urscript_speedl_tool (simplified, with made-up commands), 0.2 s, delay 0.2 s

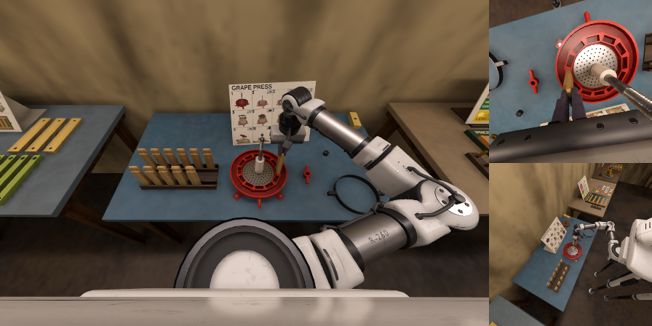R 145 513 417, 0 100 -1, -100 0 0, 7. Base. Head 0 54. Camera 1465, 0 81 58, 100 0 0

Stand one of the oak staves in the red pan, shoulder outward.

speedl(in_tool([0.000, 0.000, 0.000, 0.00, 0.00, 0.00]), a=5)
rq_move(255)
set_base([0.000, 0.000, 0.00])
set_head([0.00, 0.00])
